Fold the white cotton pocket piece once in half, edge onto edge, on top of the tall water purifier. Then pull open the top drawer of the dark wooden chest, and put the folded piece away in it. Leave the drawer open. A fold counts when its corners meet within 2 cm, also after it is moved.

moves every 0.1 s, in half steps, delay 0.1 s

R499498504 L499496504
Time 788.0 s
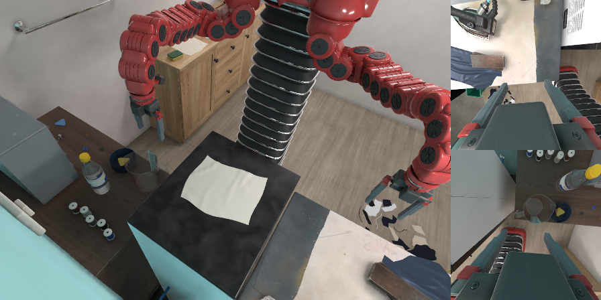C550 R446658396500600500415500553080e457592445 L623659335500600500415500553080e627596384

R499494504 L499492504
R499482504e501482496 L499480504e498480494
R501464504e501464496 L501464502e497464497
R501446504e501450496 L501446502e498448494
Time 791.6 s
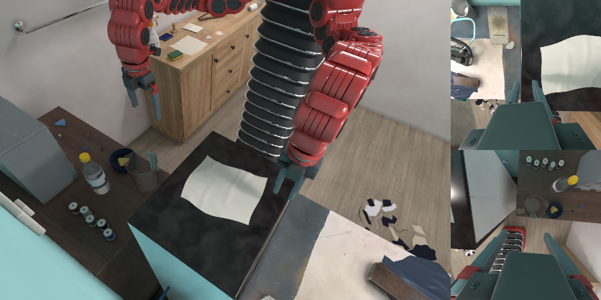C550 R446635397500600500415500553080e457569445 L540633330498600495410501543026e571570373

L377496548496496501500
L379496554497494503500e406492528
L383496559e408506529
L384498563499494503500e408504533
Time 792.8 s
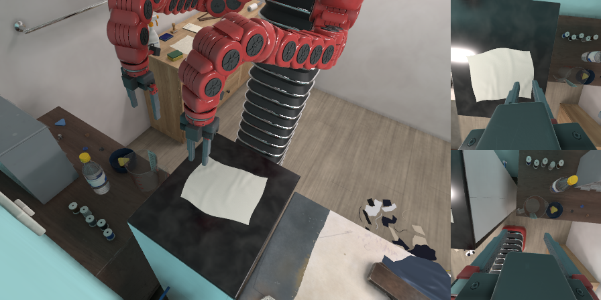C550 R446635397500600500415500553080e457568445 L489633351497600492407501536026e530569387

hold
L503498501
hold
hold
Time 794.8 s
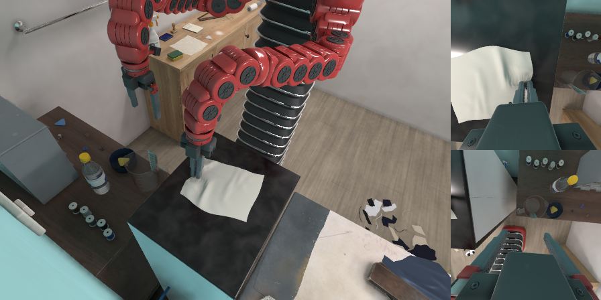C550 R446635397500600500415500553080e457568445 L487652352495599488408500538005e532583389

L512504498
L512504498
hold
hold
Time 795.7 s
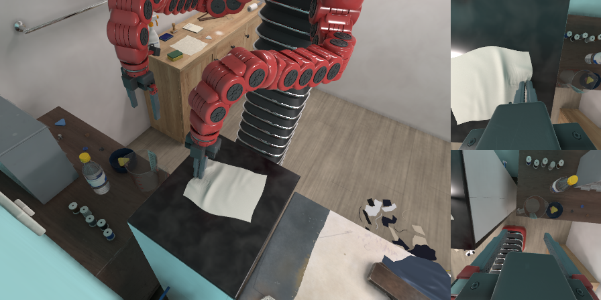C550 R446635397500600500415500553080e457569445 L489650351489599490407494537003e538584387

R505496503 L548440486517496543500e616508461
L552446485517498545500e614528463
R501498502 L559458480517500543500e609540467
L564470478519500542500e607548466
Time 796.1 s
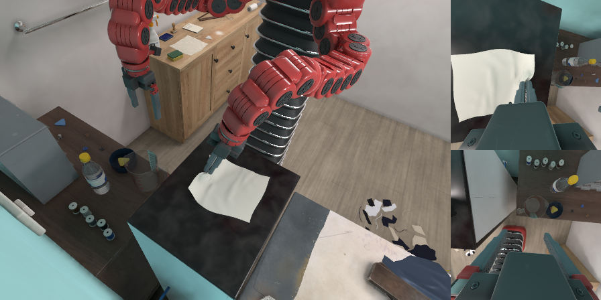C550 R446635397500600500415500553080e457569445 L497640349465594498411467532001e558585382

L568478475516502541500e603548467
L570490476516502541500e604548471
L570500476515500539500e599550475
L568508477515500539500e598548477
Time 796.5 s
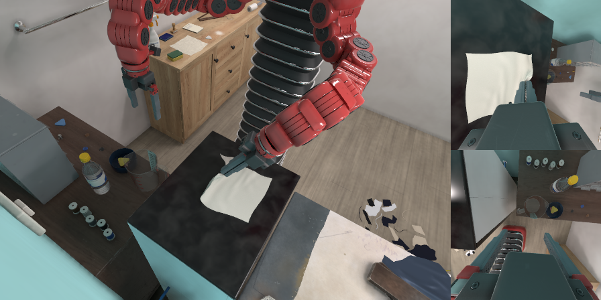C550 R446635397500600500415500553080e457569445 L508636344443582507422444529001e576593378

L564518478515500537500e592546477
L559524480514500535500e586538479
L553530482510500528500e572528482
L548534486506500519500
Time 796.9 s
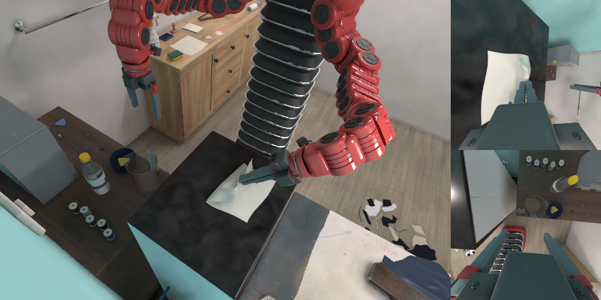C550 R446635397500600500415500553080e457569445 L519639340426566513437425523001e593602375

L542536488504500511500
L537536490503498509500
L521526495
L511512501
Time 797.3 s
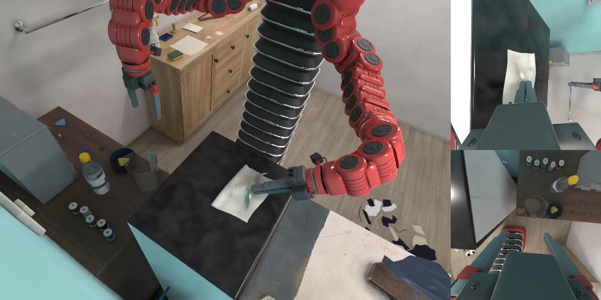C550 R446635397500600500415500553080e457569445 L527645337420558515445419520001e601608373

hold
L503496503
hold
hold
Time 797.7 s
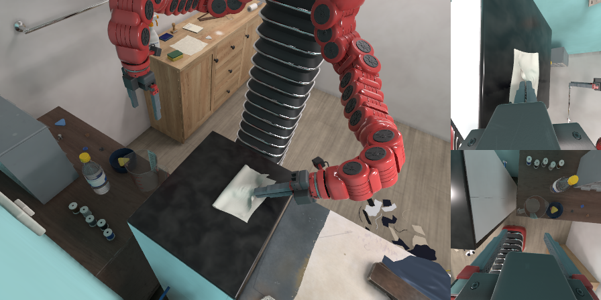C550 R446635397500600500415500553080e457569445 L528647337419557515446418519001e602610374

hold
L506498500500512500500
L513496494500522500500
L518494490500522500500
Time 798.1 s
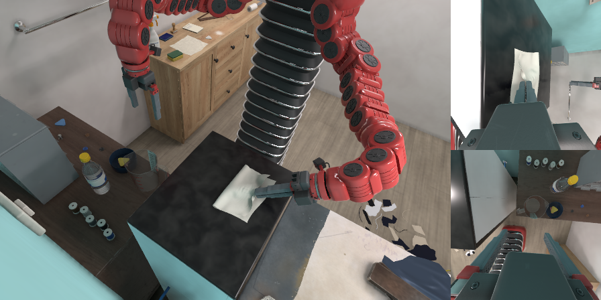C550 R446635397500600500415500553080e457569445 L529647337420557518447418521001e602609373

L515494489500514500500
L513496494
L506498500500504500500e488468483
R500496506
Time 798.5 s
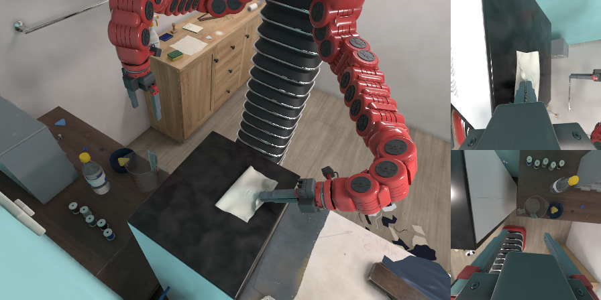C550 R446635396500600500415500553080e457569445 L532647334421556525449418525001e601603365

hold
hold
hold
hold
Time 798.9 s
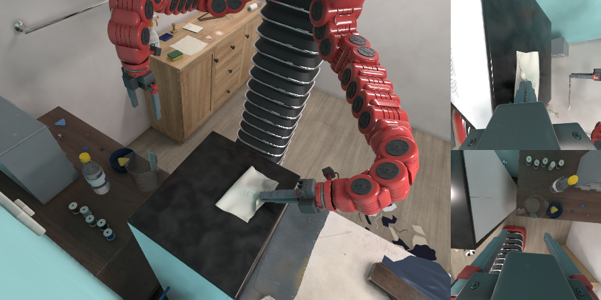C550 R446635397500600500415500553080e457569445 L532647334422557526449418526001e600599364

hold
hold
L503496508
L503494509
hold
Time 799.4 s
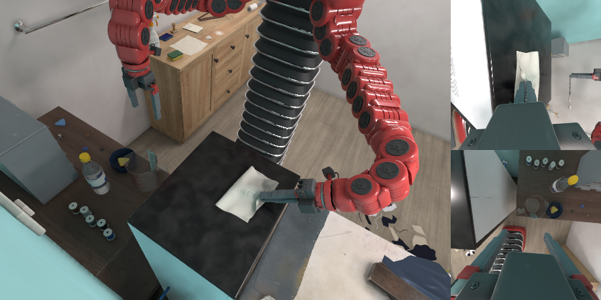C550 R446635397500600500415500553080e457569445 L532647335422557525449418526001e600599364

L503494508
R499498504
hold
hold
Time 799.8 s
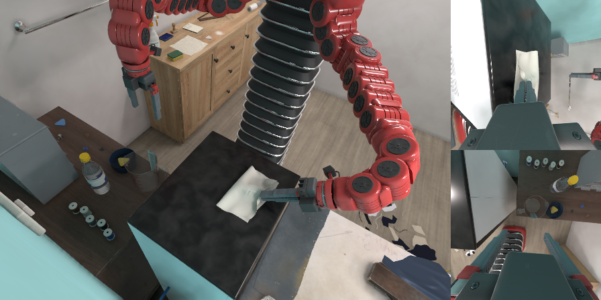C550 R446635397500600500415500553080e457569445 L532647335422557525449418526001e601599365

L504498499496496501500
L506496492494492502500
hold
L504496499499496503513
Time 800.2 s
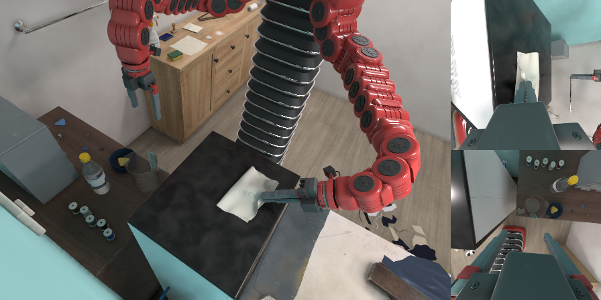C550 R446635396500600500415500553080e457569445 L532647334421557523449418526001e602600366

L505496503
L504492501500500500528
L504490501
L507484502497500499510
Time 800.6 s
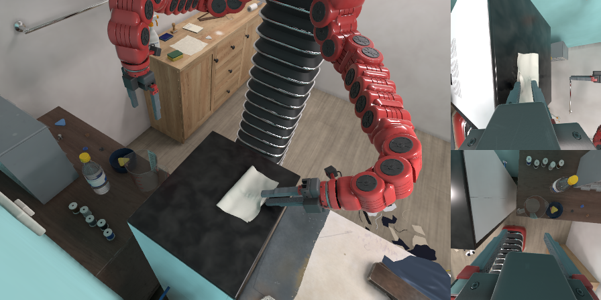C550 R446635397500600500415500553080e457569445 L533646333420556521449418526029e603601366

L513472500492500488500
Re500500494 L516458497485500475500e491418505
L511454502481502464500e473400509
L499462511480506458500e459420516
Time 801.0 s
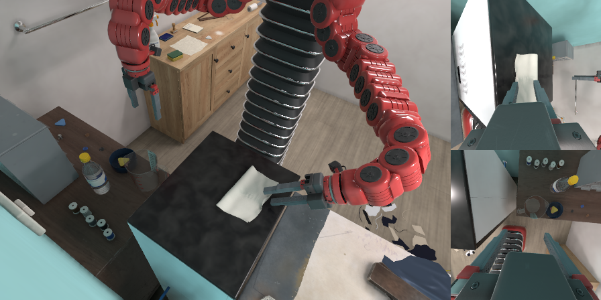C550 R446635396500600500415500553080e457569445 L535641332425564518442424530033e604595366

Re500498494 L482474523478508459500e444454521
L470486529478510459500e432466525
L461488534480510458500e422470526
L460490537480512458500e414464527
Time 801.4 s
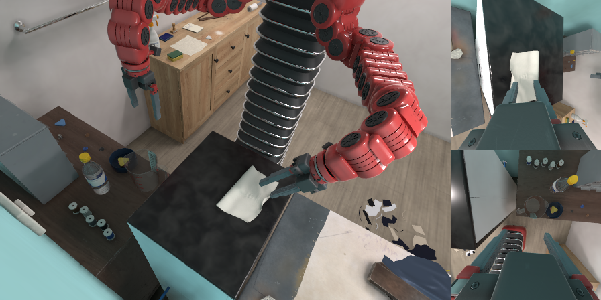C550 R446635397500600500415500553080e457569445 L532637335445582512427445541033e596583370

Re501498496 L458490539480512458500e408470527
L460490537480512458500
Re499498496 L459488535478512461500e398476530
L460490537480512458500e397478533
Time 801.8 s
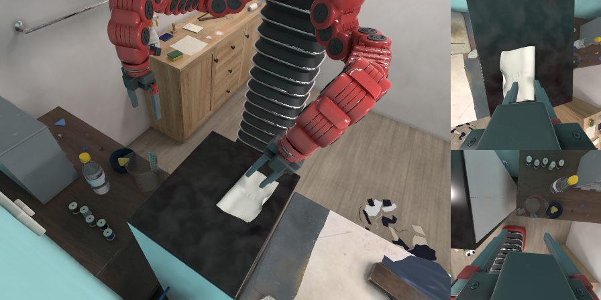C550 R446635397500600500415500553080e457569445 L525636341468595505420470551033e581578375

Re500498494 L460490537480512460500e393484534
L463488534481510462500
Re498500494 L473490526487508473500e422484526
Re498498494 L488492515e452500514
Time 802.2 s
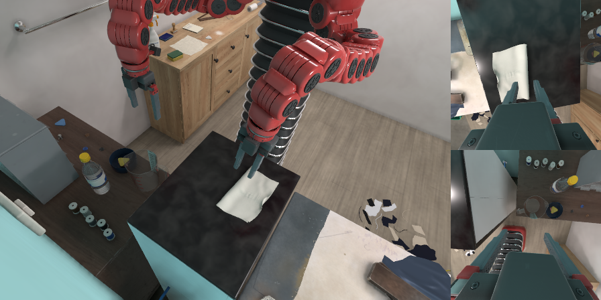C550 R446635396500600500415500553080e457569445 L518635346490599495419495559033e564574381

L498496507498502494500e477510501
Re501496496
hold
hold
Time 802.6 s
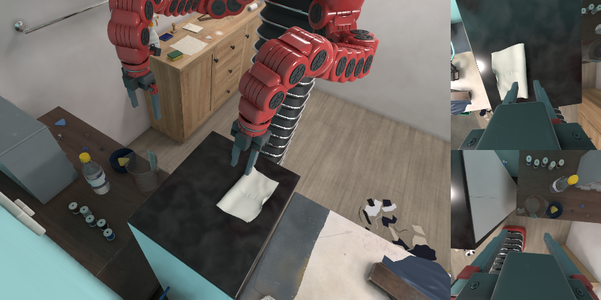C550 R446635397500600500415500553080e457570445 L517634347495600493420500560033e558574383

hold
hold
hold
L500498500
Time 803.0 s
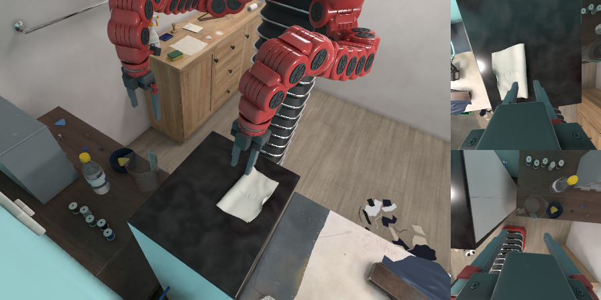C550 R446635397500600500415500553080e457569445 L517634347495600493420500560033e558573383

L500500500
hold
hold
hold
L506516494501500497510
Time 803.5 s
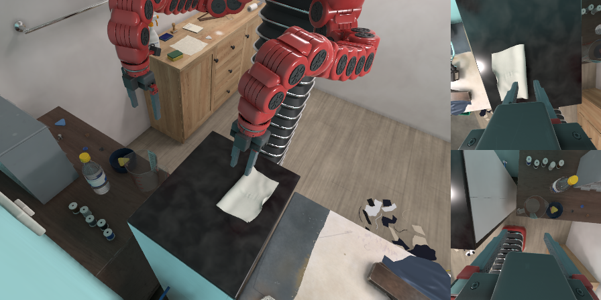C550 R446635397500600500415500553080e457569445 L516634347495600493420500560033e558573383

L508534487504502494520
L512550479506502492500
L512552479506504492514
L509548482504504492500e473526482
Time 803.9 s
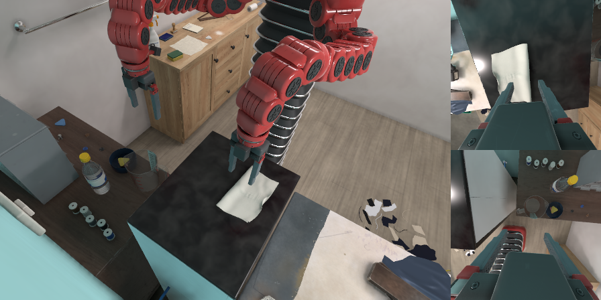C550 R446635397500600500415500553080e457569445 L518640344498600496421501561057e556573381

L508544487504502494500e477540482
L506540494
L506538498
L504530501
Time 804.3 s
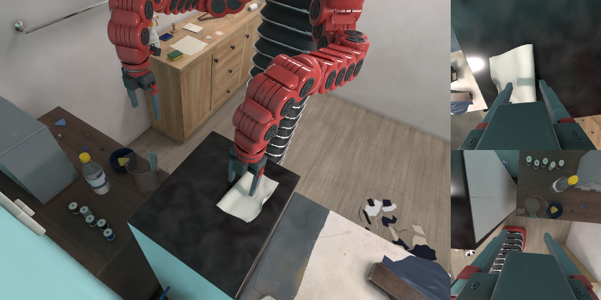C550 R446635397500600500415500553080e457568445 L519649342501600499421501562058e553579378

L504524501497500499489
L506514498
L509506497499500498479
L513506494
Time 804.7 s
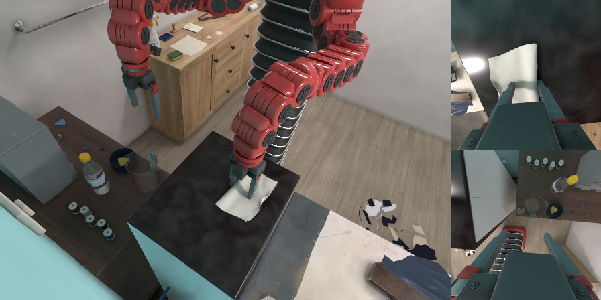C550 R446635397500600500415500553080e457568445 L519652341502600498421502562041e553581378

L512506492500500500490
L516506490
L513506494500500500490
L513506494
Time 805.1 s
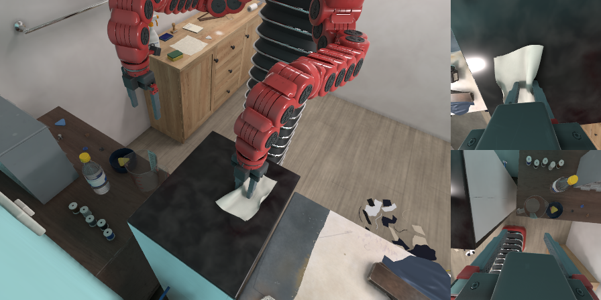C550 R446635397500600500415500553080e457568445 L521652340502600498421503562021e553581378

L509506497499500498491
L511506494
L509506497499500498495
L511506494499500498495
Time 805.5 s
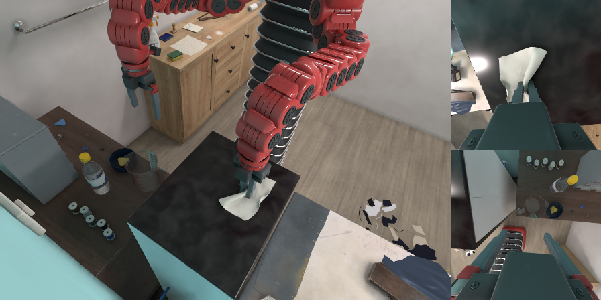C550 R446635397500600500415500553080e457568445 L522652339503600497421504562003e554580377

L511506496
hold
hold
hold
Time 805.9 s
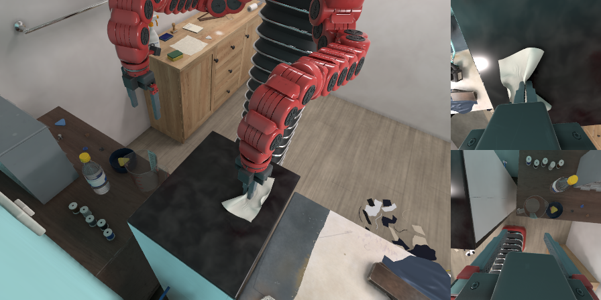C550 R446635397500600500415500553080e457568445 L524652338504600497421505562003e554580377

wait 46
L504504501
L508490499501500502500
L511474496503500503500
L513458495504500507500
L515446495504500507500
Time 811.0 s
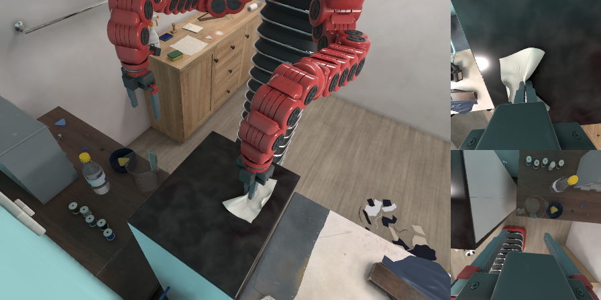C550 R446635397500600500415500553080e457568445 L524651337503600497421504562002e555579377

L520430497504500505500
L526418495
L529410499
L527412497
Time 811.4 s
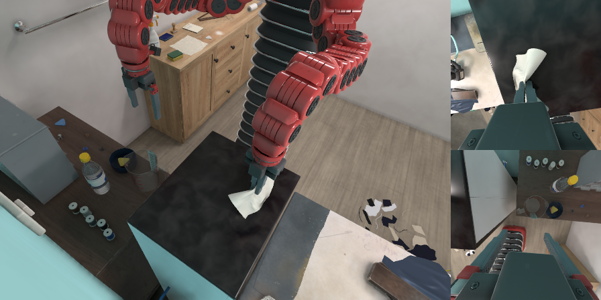C550 R446635397500600500415500553080e457568445 L528640336500600499421500562002e559575375

L521438499
hold
L506490504
hold
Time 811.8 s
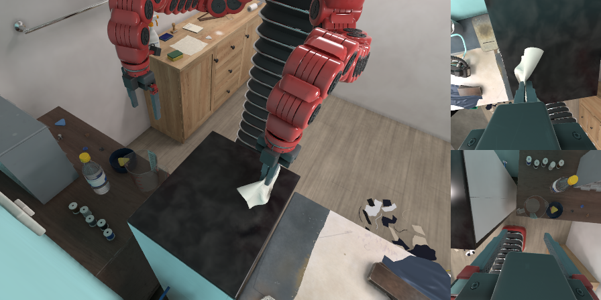C550 R446635397500600500415500553080e457568445 L531629335499600499421500562002e561568374

hold
hold
hold
L504498505
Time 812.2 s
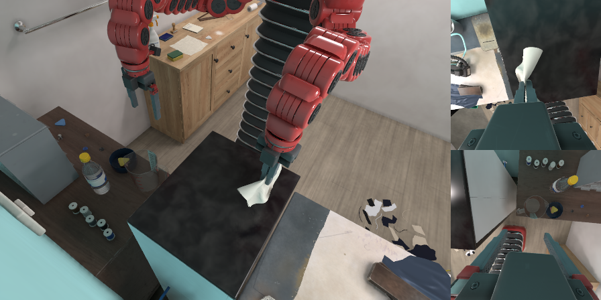C550 R446635397500600500415500553080e457568445 L531628335500600500421500562002e561567374

L504500505
hold
hold
hold
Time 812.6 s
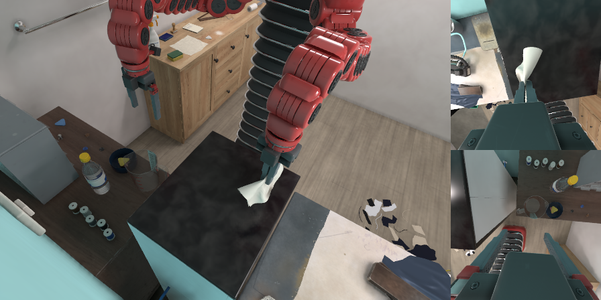C550 R446635397500600500415500553080e457568445 L531628335500600500421500562002e561568374

hold
hold
hold
hold
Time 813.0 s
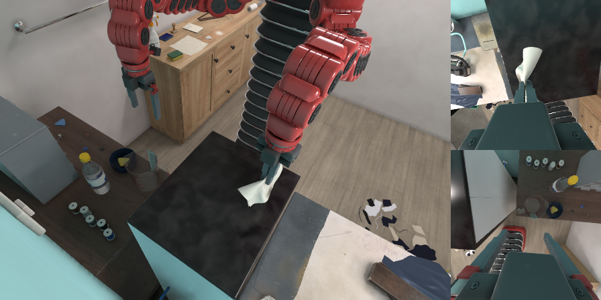C550 R446635397500600500415500553080e457568445 L531628335500600500421500562002e561568374

R482498517496508501500 L482498515
R458498531494516502500 L457500529
R427498552490526501500 L426502548e449492524
R406498566488532502500e447516567 L405504562500498500500
R394498572486536503500 L392504568
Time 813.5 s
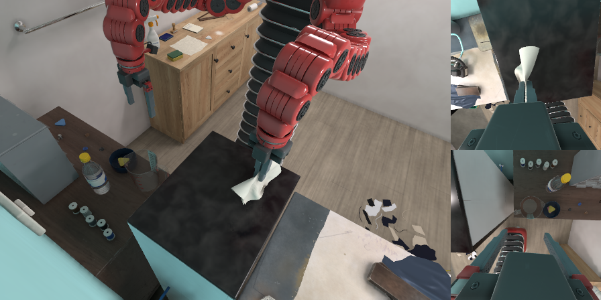C550 R442635399499600498418500558080e454569450 L527629338500600500421500562002e557568376

R390498573486538503500 L387504570498496501500
R392498575486538503500 L389504571
R394498574486538503500e450518572 L392506573e409504542
R395500576487538505500e454522570 L394504574501498502500e411508543
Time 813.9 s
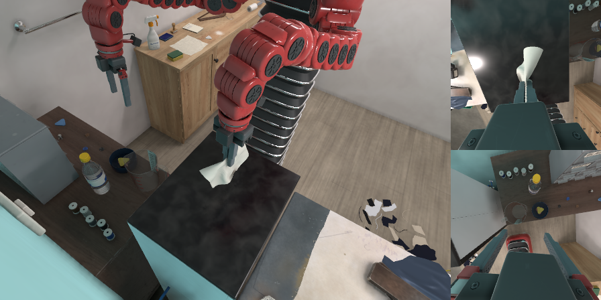C550 R421635412497599490434506575080e444572464 L506630350501600500420501560002e543566382

R395506578487538505500e457522567 L395504578501496502500
R398510579487538505500 L402506584
R401514582487540505500 L406506591e418502557
R406520585485540505500 L414504595499498503500
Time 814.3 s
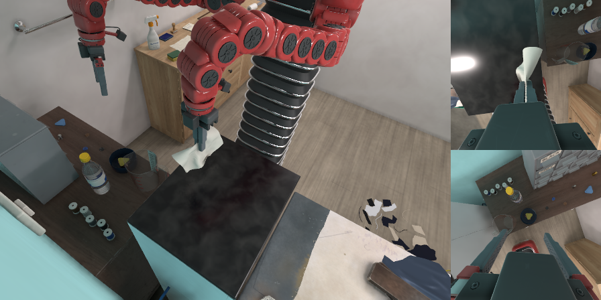C550 R402636425492598483453511588080e436575477 L487631362501600500419500559002e528565390

R409526586485540505500 L420504601e430522560
R414534588486538503500 L428504605498496501500e442516564
R416538590486538503500 L434504611500496500500e442512566
R421546592487538505500 L444506614500496500500
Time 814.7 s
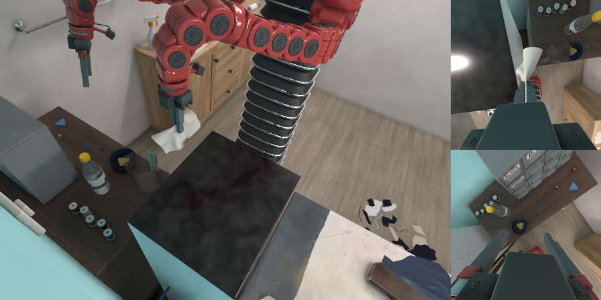C550 R385641439485596477475518595080e431579490 L471632379500600500418500558002e516568401

R423548592485540507500 L449504617
R430554593487540505500 L455502621501498502500
R435556596487538505500 L461502623501496502500
R437558595487536505500 L464502624
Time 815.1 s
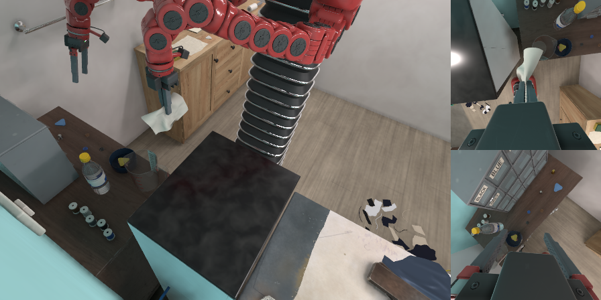C550 R371650454479594474497526597080e427584501 L461634399500600499417500556002e508570412

R441564594487536505500 L464504624
R443566593487536505500e479516545 L465504626502498499500
R441566594487536506500e476520540 L466504624
R442564596487538506500e476528540 L473502606
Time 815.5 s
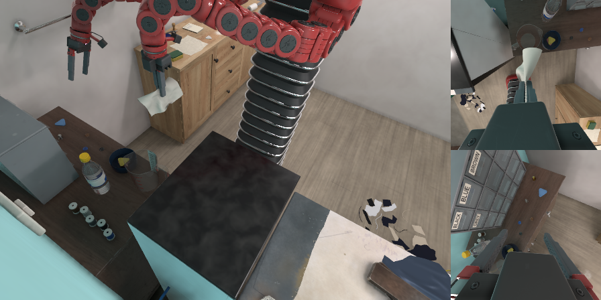C550 R360661470472592472517534593080e424589511 L453635420500600500416500555002e502571425

R444562591489536506500 L480500583501498502500
R452552577491532503500 L490500550
R464542561492524503500e475528519 L497498522
R481526538e480512509 L502498506
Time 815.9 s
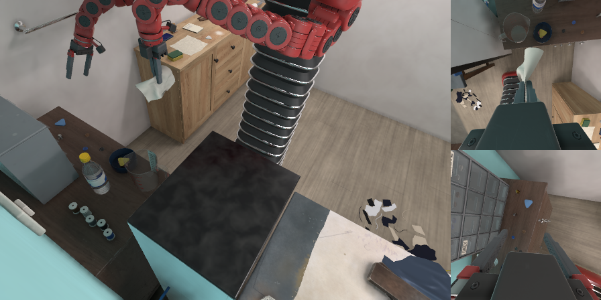C550 R349673486464589472535541584080e419594518 L448635436500600500416500554002e498570435

R493512517499508503500e491504499
Re496500495
hold
hold
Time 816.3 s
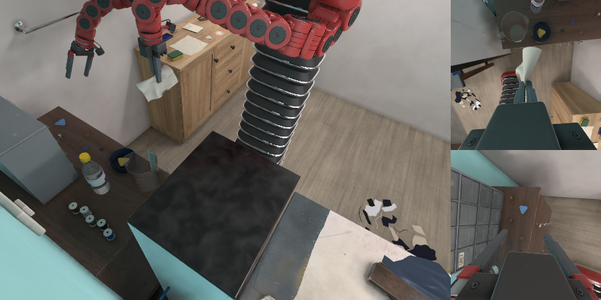C550 R345677491461588473540543581080e417596520 L448635437500600500416500554002e498570435

R505496503
R504496501
hold
hold
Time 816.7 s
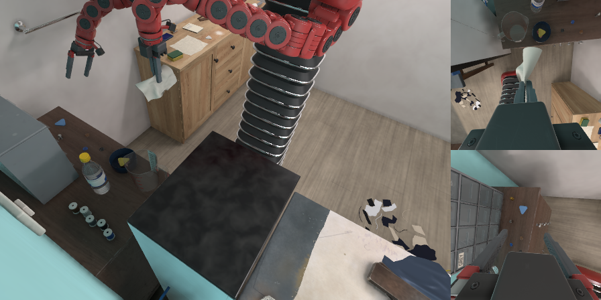C550 R346676491461588473540543581080e418595520 L448635437500600500416499554002e498570435

R506496500
R509494501 L506496498
hold
hold
R504494499 L504498501
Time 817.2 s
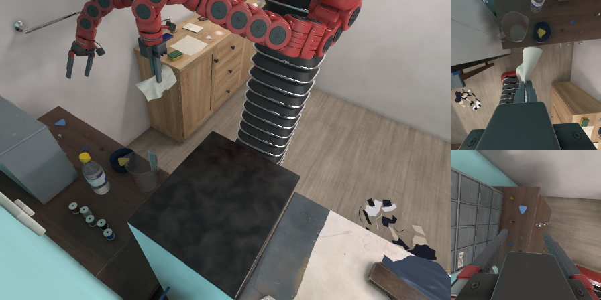C550 R346676491461588473541543581080e418594520 L448635436500600500416499554002e498570435

hold
hold
hold
hold
R504500501 L504502501
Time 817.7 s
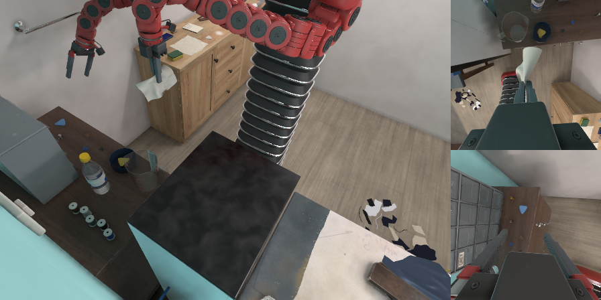C550 R346676491461588473540543581080e418594520 L448635436500600500416499554002e498570435

R504508501e497518499 L504510501e493504504
R504520501e497528499 L504520501e493514504
R504530501e497540499 L504530501e493526504
R504538501e497546499 L504540501e495538504
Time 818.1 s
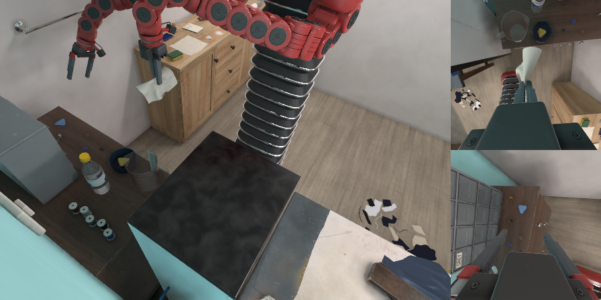C550 R346678491461588473540543581080e418596520 L448637436500600500416500554002e498571435

R504546501e497556499 L504550501e495550504
R504556501e497564499 L504558501e495558504
R503564501e495570497 L504564501e494564502
R503566501e495570497 L504566501e495564504
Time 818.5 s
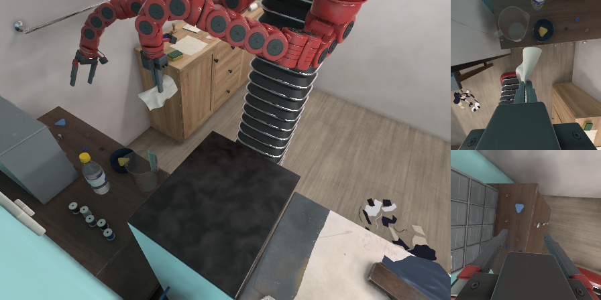C550 R346688491461588473540543581080e418605520 L448647436500600500416500554002e498579435

R504562499e497568497 L504564501e494560502
R504552501e497560499 L504554501e495552504
R504548501e497558499 L504550501e495550504
R503552503e497560499 L505552503e495554504
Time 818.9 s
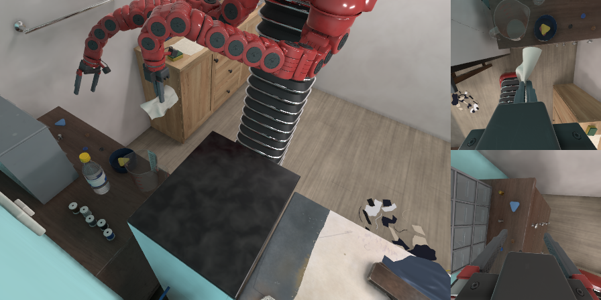C550 R346699491461588473540543581080e418616520 L448658436500600500416500554002e498590435

R503554501e497562499 L505556503e495558504
R502556499e497562499 L504556501e495558504
R504554499e497562499 L504554499e494556502
R504550501e497558499 L504550501e497552503
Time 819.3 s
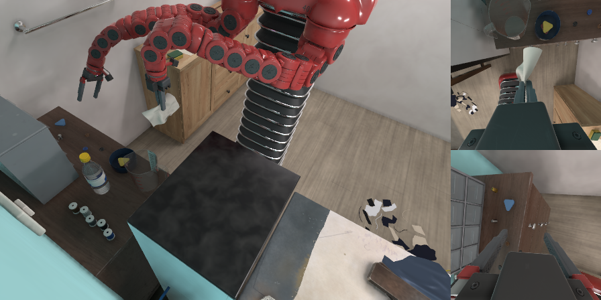C550 R346709491461588473540543581080e418626520 L448668436500600500416500554002e498600435

R505550503e497558499 L504552501e495554504
R503550501e497560499 L504552501e495554504
R503552501e497562499 L504556501e494556502
R502552499e497562499 L504554501e495554504
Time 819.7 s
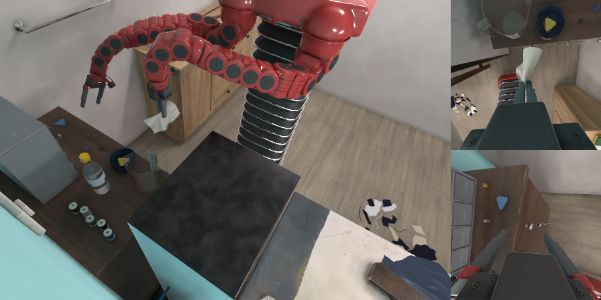C550 R346718491461588473540543581080e418635520 L448677436500600500416500554002e498610435

R504552501e497560499 L504554501e495554504
R504554501e497562499 L504554501e495556504
R504552501e497560499 L504554501e495556504
R503554501e497560499 L504554501e495556504
